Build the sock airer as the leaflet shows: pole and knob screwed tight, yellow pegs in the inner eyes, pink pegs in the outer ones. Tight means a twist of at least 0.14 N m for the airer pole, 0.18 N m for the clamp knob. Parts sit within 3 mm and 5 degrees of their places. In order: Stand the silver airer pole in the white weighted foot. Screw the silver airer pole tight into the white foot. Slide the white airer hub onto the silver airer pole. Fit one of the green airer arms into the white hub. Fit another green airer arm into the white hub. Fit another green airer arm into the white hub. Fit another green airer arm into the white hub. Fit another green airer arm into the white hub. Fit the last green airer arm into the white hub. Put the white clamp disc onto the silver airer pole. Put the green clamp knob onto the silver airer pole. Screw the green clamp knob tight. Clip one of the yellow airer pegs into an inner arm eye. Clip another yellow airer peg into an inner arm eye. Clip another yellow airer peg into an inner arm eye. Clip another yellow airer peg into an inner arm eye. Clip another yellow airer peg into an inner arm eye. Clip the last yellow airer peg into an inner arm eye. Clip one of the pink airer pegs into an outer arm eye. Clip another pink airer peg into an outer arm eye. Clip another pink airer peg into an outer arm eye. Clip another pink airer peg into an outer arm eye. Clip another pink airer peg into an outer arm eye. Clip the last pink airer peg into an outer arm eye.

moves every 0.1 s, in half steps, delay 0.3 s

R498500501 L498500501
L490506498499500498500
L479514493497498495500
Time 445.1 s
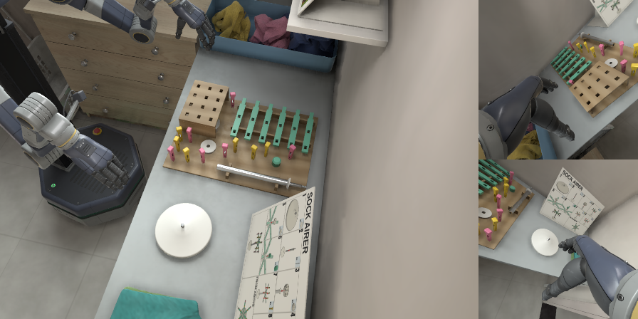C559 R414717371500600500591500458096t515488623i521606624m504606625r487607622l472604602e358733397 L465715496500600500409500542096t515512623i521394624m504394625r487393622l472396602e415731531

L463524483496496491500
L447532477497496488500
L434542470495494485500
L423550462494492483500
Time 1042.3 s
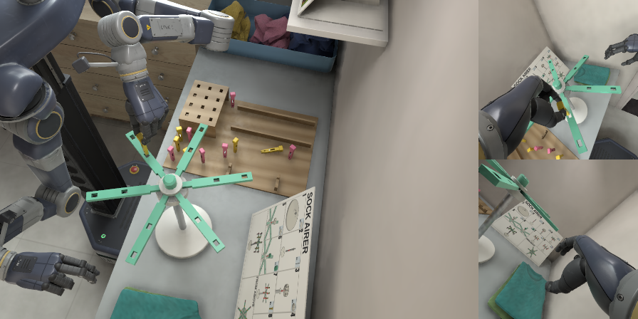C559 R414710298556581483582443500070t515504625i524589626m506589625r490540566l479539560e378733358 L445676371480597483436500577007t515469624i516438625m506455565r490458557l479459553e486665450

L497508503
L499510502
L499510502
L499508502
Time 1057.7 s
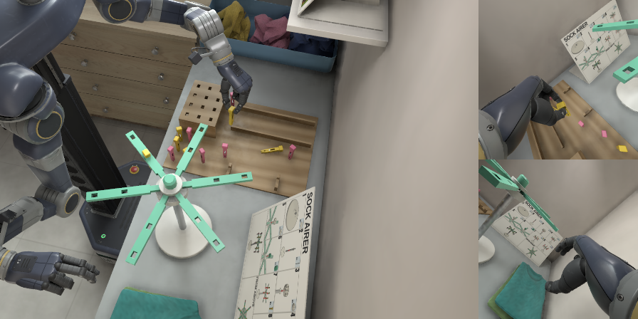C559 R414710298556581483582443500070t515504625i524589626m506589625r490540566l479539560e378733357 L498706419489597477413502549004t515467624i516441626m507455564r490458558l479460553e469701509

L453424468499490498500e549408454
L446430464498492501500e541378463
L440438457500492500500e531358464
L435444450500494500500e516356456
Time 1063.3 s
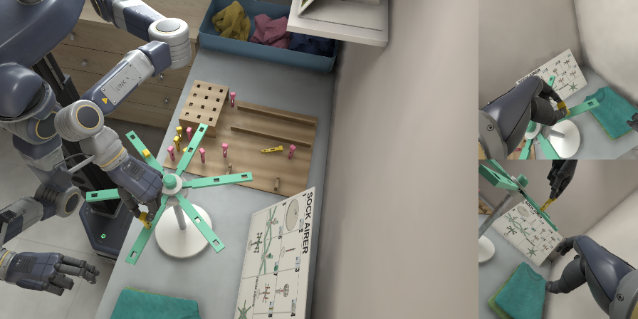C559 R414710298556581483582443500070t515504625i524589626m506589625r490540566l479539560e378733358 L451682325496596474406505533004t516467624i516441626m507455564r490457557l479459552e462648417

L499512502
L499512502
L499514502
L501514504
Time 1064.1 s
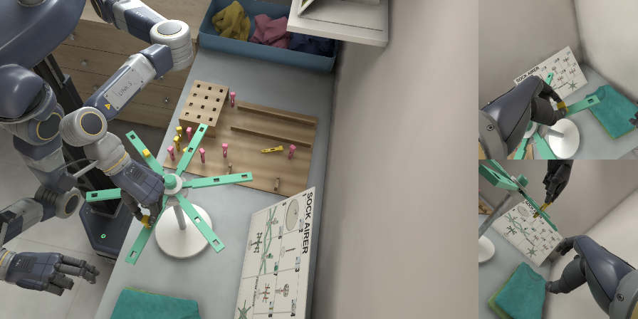C559 R414710298556581483582443500070t515504625i524589626m506589625r490540566l479539560e378734357 L452687325496596474406505533004t516467624i516441626m507455564r490457557l479459552e463649417

L499514502
L499512502
L499512502
L497514503
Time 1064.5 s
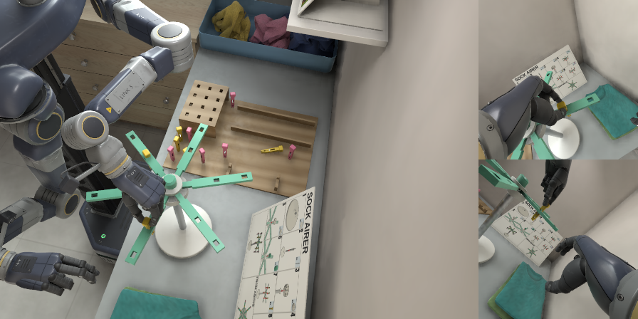C559 R414710298556581483582443500070t515504625i524589626m506589625r490540566l479539560e378734357 L452690325496597474406505533004t516467624i516441626m507455564r490457557l479459552e463651417

L499514502
L499512502
L499510502
L499508502
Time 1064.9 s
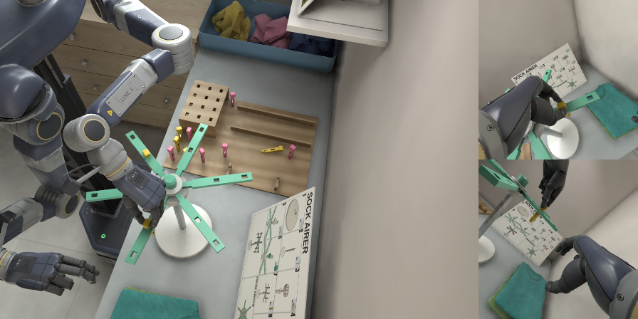C559 R414710298556581483582443500070t515504625i524589626m506589625r490540566l479539560e378734357 L451692325496596474406505533004t516467624i516441626m507455564r490457557l479459552e463652417

L499506504
L499506504
L499506502
L499506502
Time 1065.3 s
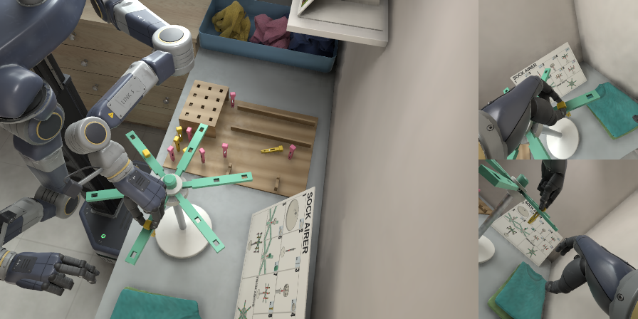C559 R414710298556581483582443500070t515504625i524589626m506589625r490540566l479539560e378734357 L452694325496596474406505533004t516467624i516441626m507455564r490457557l479459552e463653417

hold
hold
hold
Lt500497499i501504498
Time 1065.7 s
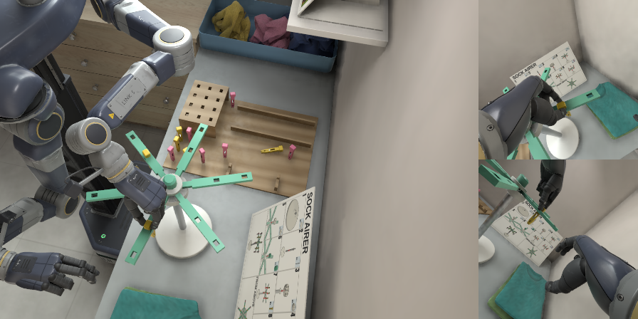C559 R414710298556581483582443500070t515504625i524589626m506589625r490540566l479539560e378734357 L452695325496596474406505533004t516467624i516441626m507455564r490457557l479459552e463654417

Lt499500500i500501500
Lt500501500i500498500
Lt500502500i499497500
Lt500504500i499496500
Lt500507500i499493500m500501502r500501502l500501502
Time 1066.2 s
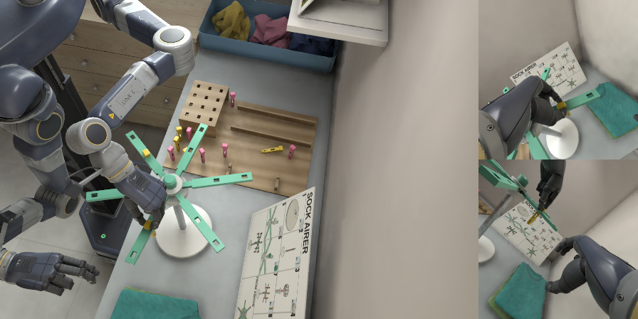C559 R414710298556581483582443500070t515504625i524589626m506589625r490540566l479539560e378734357 L452695325496596474406505533005t516468624i516440626m507455564r490457557l479459552e463654417

Lt500504500m500501505r500501505l500501504
Lm500500503r500501505l500502505
Li500499500m500500506r500501505l500501505
Lm499500505r500501504
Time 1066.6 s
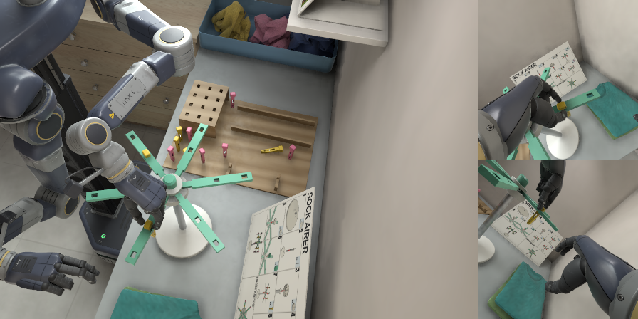C559 R414710298556581483582443500070t515504625i524589626m506589625r490540566l479539560e378734357 L452695325496596474406505533013t516473624i515434626m507456565r490458558l479459553e463654417

Lm499500502r500501503l500500502
Lm500500502
Lr500500501l500500501
Lm500500502r500500501
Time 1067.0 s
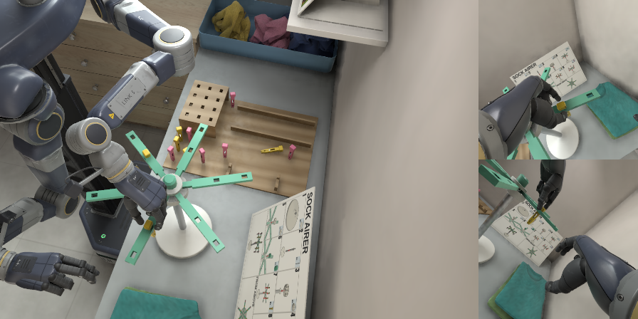C559 R414710298556581483582443500070t515504625i524589626m506589625r490540566l479539560e378734357 L452695325496596474406505533014t515473624i515432626m506456572r490459564l479461558e463654417

Lm500500501
L499494504
L500480508e503482503
L501464518
L501450533
L501444552
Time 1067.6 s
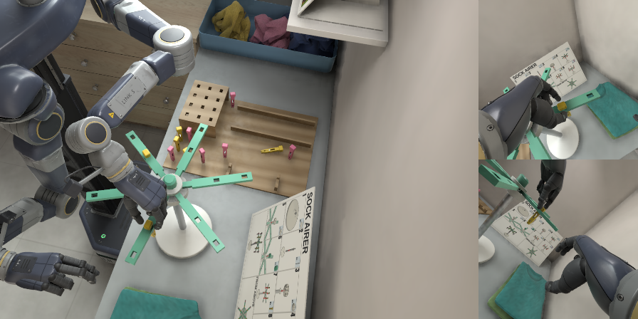C559 R414710298556581483582443500070t515504625i524589626m506589625r490540566l479539560e378734357 L452694325496596474406505533014t515473624i515432626m506456574r490460566l479461560e463654417

L502448572e536466544
L504462586
L507478594
L510490599e545492568
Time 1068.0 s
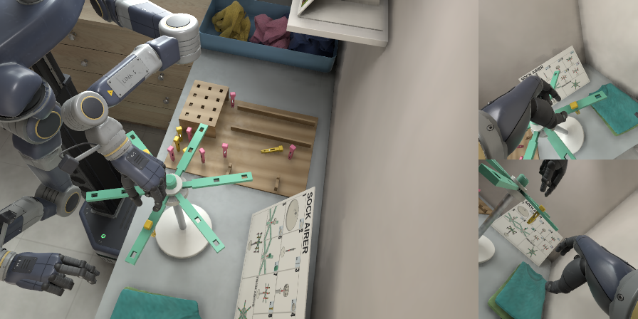C559 R414710298556581483582443500070t515504625i524589626m506589625r490540566l479539560e379733358 L452683334496596474406505533014t515473624i515432626m506456574r490460566l479461560e467648422

L514500604502500501500
L514504606e544500579
L514508604
L513510602501500502500e534508582
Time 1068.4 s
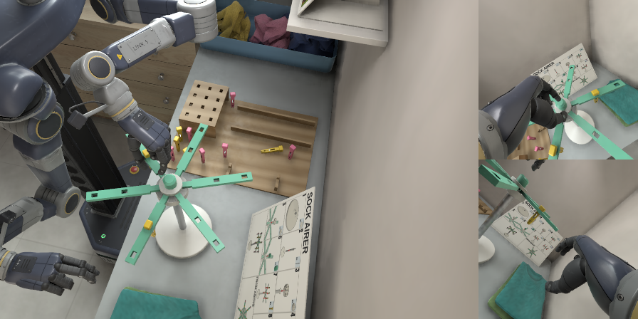C559 R414710298556581483582443500070t515504625i524589626m506589625r490540566l479539560e378733357 L454678354496596473406506533014t515473624i515432626m506456574r490460566l479461560e477644435

L513510602e528504588
L513516600e518488599
L514526598503500503500e513494602
L514540592
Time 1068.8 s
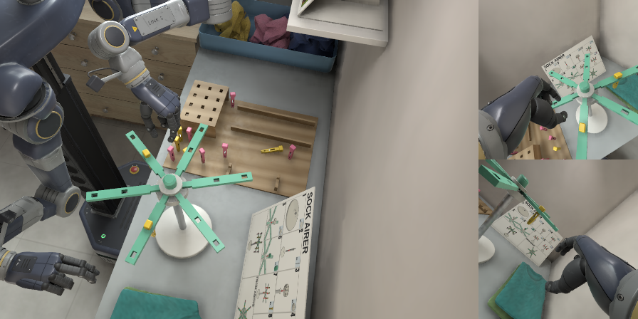C559 R414710298556581483582443500070t515504625i524589626m506589625r490540566l479539560e378733358 L457679376496596473406505533014t515473624i515432626m506456574r490460566l479461560e486645453

L514554583
L513568573e503544589
L511574568501500502500
L508578564
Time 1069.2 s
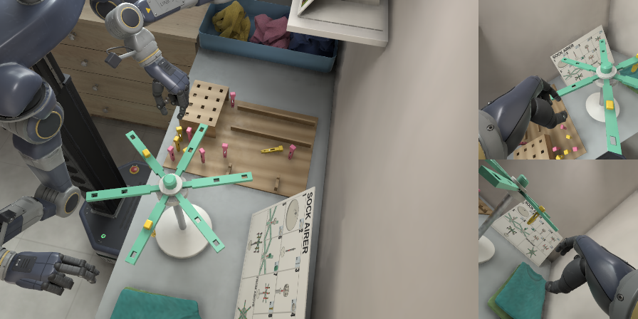C559 R414710298556581483582443500070t515504625i524589626m506589625r490540566l479539560e378733357 L460685397495596474406503533014t515473624i515432626m506456574r490460566l479461560e489646474

L505582561502500501500
L499586554502500501500
L489590547501500502500
L478590538501500502500
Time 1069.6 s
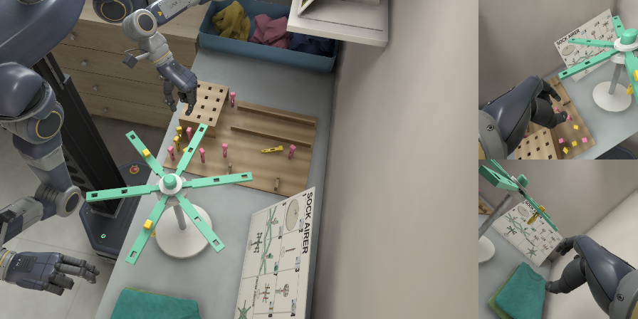C559 R414710298556581483582443500070t515504625i524589626m506589625r490540566l479539560e378733358 L463701412493596474406502533014t515473624i515432626m506456574r490460566l479461560e488657494

L470592525
L466592518
L465590514501500502500e493550490
L470586511
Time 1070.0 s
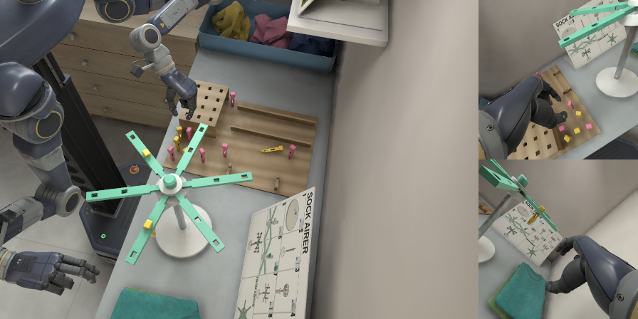C559 R414710298556581483582443500070t515504625i524589626m506589625r490540566l479539560e378733358 L460720421492597475406501533014t515473624i515432626m506456574r490460566l479461560e483669507

L479580508
L487568506e494526493
L493552504
L497532503
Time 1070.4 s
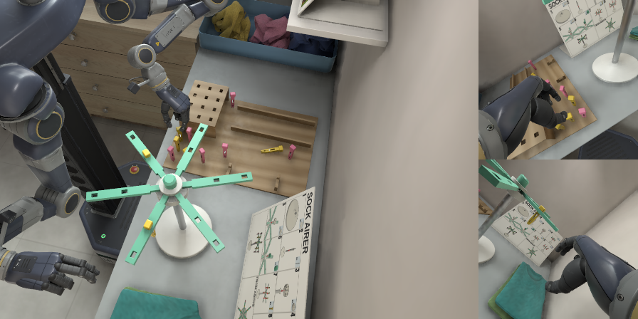C559 R414710298556581483582443500070t515504625i524589626m506589625r490540566l479539560e378734357 L453739423491596475406500534014t515473624i515432626m506456574r490460566l479461560e481681506

L499516502
hold
hold
hold
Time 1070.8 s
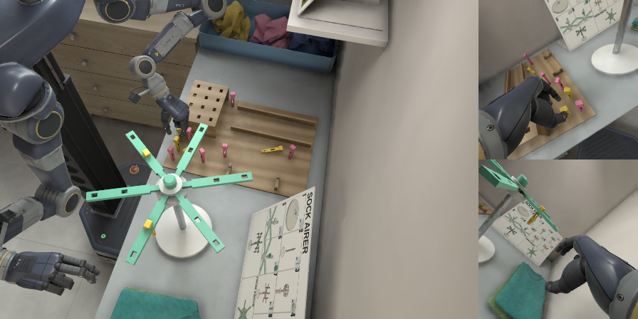C559 R414710298556581483582443500070t515504625i524589626m506589625r490540566l479539560e378733358 L452749424491596475406500533014t515473624i515432626m506456574r490460566l479461560e479686505

hold
hold
L500502500
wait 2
L500508500
L498514501
L498518501
L498520501
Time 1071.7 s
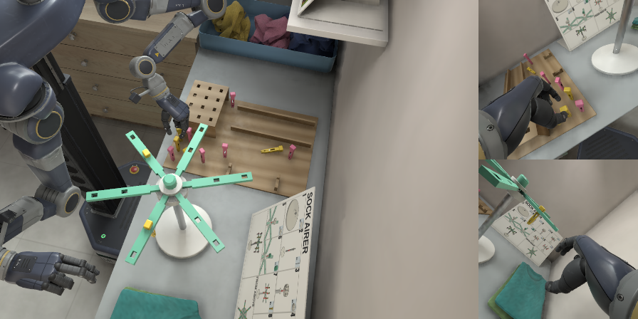C559 R414710298556581483582443500070t515504625i524589626m506589625r490540566l479539560e378733358 L452749424491597475406500533014t515473624i515432626m506456574r490460566l479461560e479686506

L500524500
L498524501
L499522502
L499516502
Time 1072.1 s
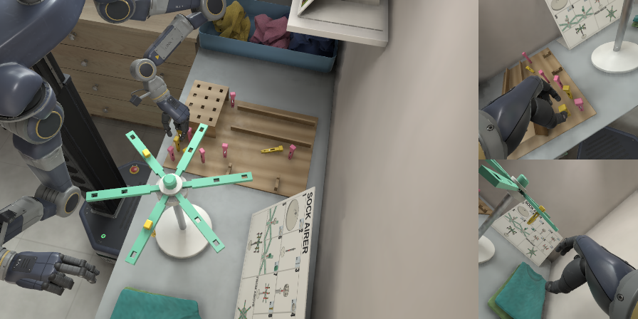C559 R414710298556581483582443500070t515504625i524589626m506589625r490540566l479539560e378733358 L452752424491597476406500533014t515473624i515432626m506456574r490460566l479461560e479687505

L498510501
hold
hold
hold
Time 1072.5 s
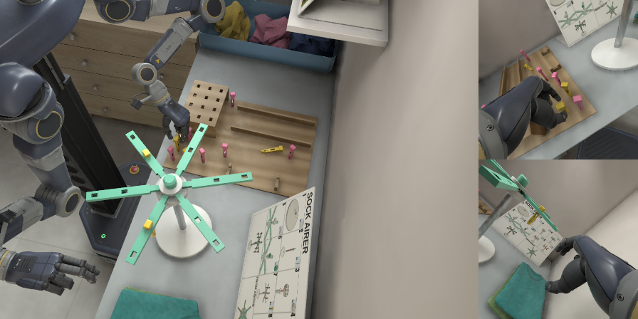C559 R414710298556581483582443500070t515504625i524589626m506589625r490540566l479539560e378733358 L452756424491596475406500533014t515473624i515432626m506456574r490460566l479461560e478689505

Lt499495500i500507500
hold
Lt500495500i501507500
Lt500495500i501507500
Lt500496500i501507500
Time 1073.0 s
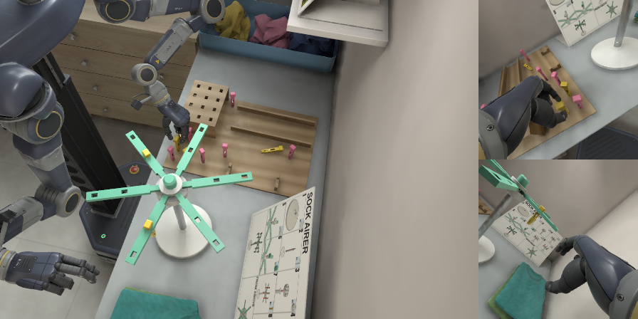C559 R414710298556581483582443500070t515504625i524589626m506589625r490540566l479539560e378733358 L452756424491596475406500533010t515471624i515436626m506456574r490460566l479461560e478689505

Lt500499500i500504499
Lt501494498i501507497m500500499r500500498l500500499
Lt501492497i501507497m500500497r500500497l501500497
Lt501489497i501509497
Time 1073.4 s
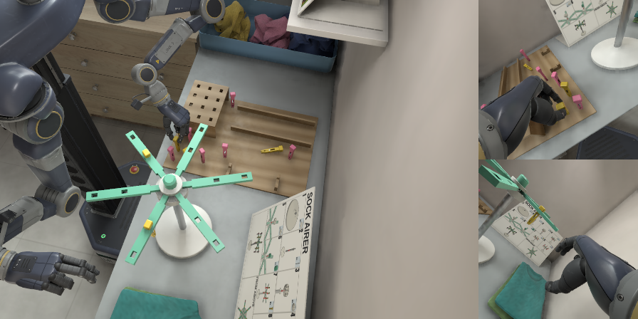C559 R414710298556581483582443500070t515504625i524589626m506589625r490540566l479539560e378733358 L452756424491596475406500533005t515468625i516441627m506456574r490460566l479461560e478689505

Lm500500497r500500497l501500497
Lt501491498m500500497r500500497l500500498
Lm500500497l500500498
Lm500500497r500500497l500500498
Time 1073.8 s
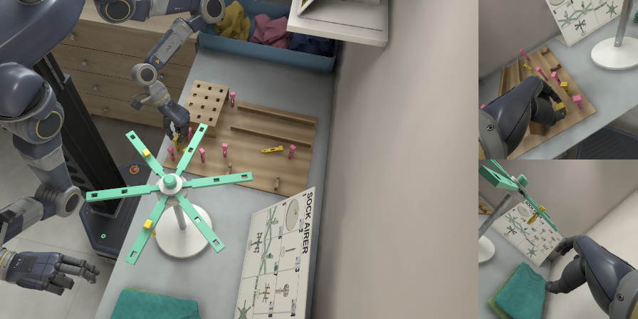C559 R414710298556581483582443500070t515504625i524589626m506589625r490540566l479539560e378733358 L452756424491597475406500533004t515467624i516442626m506456571r490460563l479461557e478689505

L501500502
L501494502m500500497r500499498l500499498e507494494
L500486500
L500478500
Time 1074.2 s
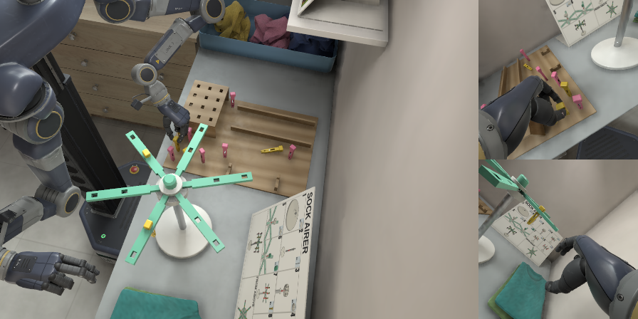C559 R414710298556581483582443500070t515504625i524589626m506589625r490540566l479539560e378733358 L452756424491597475406500533004t515467625i516442626m507456568r490460560l479461554e478689505

L500474500m500500499r500499499l500499499
L498478501
L498484501
hold
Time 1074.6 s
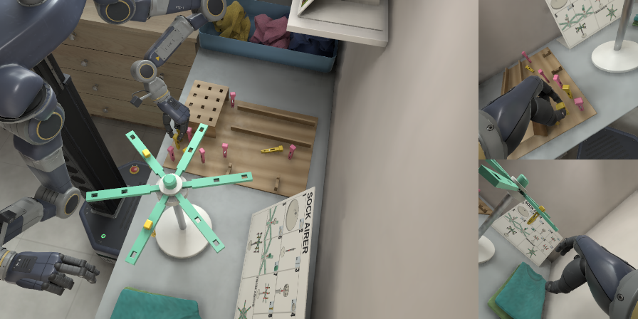C559 R414710298556581483582443500070t515504625i524589626m506589625r490540566l479539560e378734357 L452752424491597476406500533004t515467625i516442626m507456565r490459558l479460553e479688505

hold
hold
L500488500
L502470499
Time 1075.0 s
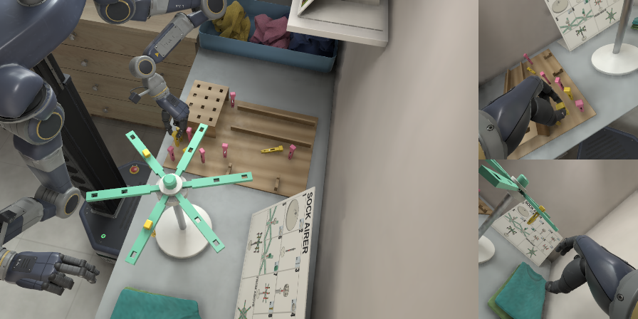C559 R414710298556581483582443500070t515504625i524589626m506589625r490540566l479539560e378734357 L452748424491597475406500533004t515467625i516442626m507456565r490458558l479459552e479686506

L502450501e508474500
L506434500
L515420496
L524412495e505450511
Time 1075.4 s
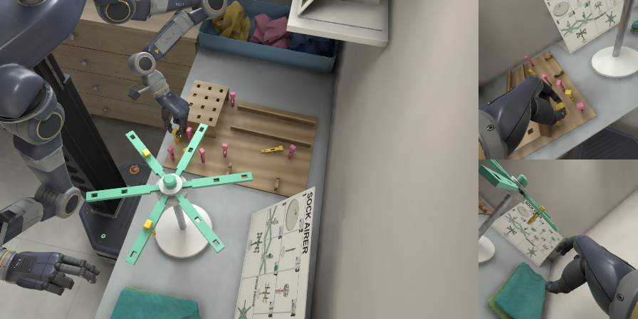C559 R414710298556581483582443500070t515504625i524589626m506589625r490540566l479539560e378734357 L452744424491597475406500533004t515467625i516442626m507456565r490458558l479459552e479685506

L531410491
L533412486501500502500
L534412482e506448500
L533412478
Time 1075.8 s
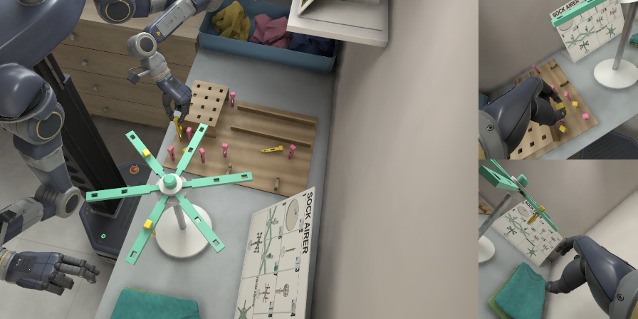C559 R414710298556581483582443500070t515504625i524589626m506589625r490540566l479539560e378734357 L456725423491597476406500533004t515467625i516442626m507456565r490458558l479459552e481676508

L526410474
Re500498500 L519408472501500502500e514446471
L512408469
L507408467
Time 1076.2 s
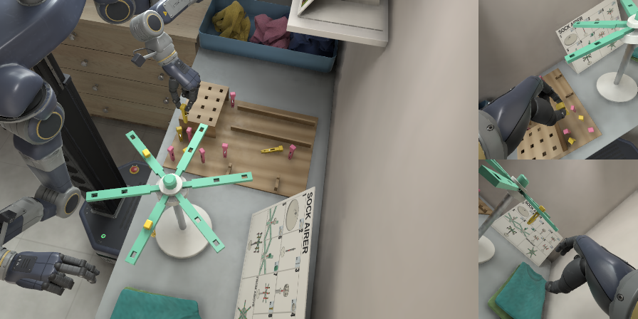C559 R414710298556581483582443500070t515504625i524589626m506589625r490540566l479539560e378734357 L464705419490597476406499533004t515467624i516442626m507456565r490458558l479459552e483665508

L505410459e512444449
L506418450
L511434432
L515452416e505456424
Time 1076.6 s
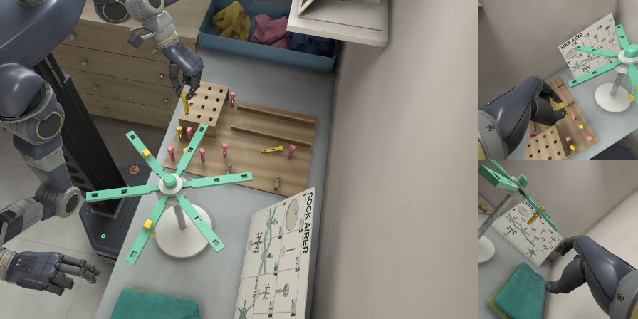C559 R414710298556581483582443500070t515504625i524589626m506589625r490540566l479539560e378734357 L467684412490597476406498533003t515467624i516442626m507456565r490458558l479459552e486653499

L515478408
L511500409
L508520421
L508532435e499506448
